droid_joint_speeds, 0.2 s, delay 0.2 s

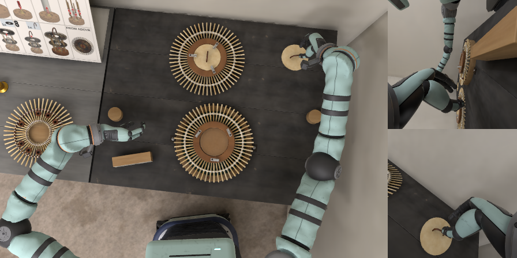R joints 92 54 -16 39 81 -89 34, 783 -412 73, 4 24 -97, 98 -19 -1, 10, tips 13 24 104, 13 55 105, 5 36 63. L joints 83 77 -54 99 -44 51 63, 602 128 74, 44 -54 -72, 36 84 -40, 27, tips 13 -19 105, 18 -58 105, 4 -59 105. Torso joints 74. Base. Camera 430 -30 1137, 13 -1 -99, -11 -99 0

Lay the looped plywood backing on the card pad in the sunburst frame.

[-0.23, -0.02, 0.01, 0.15, -0.05, 0.19, -0.09, 0.88, 0.000, 0.000, 0.000, 0.000, 0.000, 0.000, 0.000, 0.000, 0.000, 0.00, 0.00, 0.00, 0.00, 0.00, 0.00, 0.00, 0.66, 0.000, 0.000, 0.000, 0.000, 0.000, 0.000, 0.000, 0.000, 0.000, 0.000, 0.000, 0.000, 0.00]
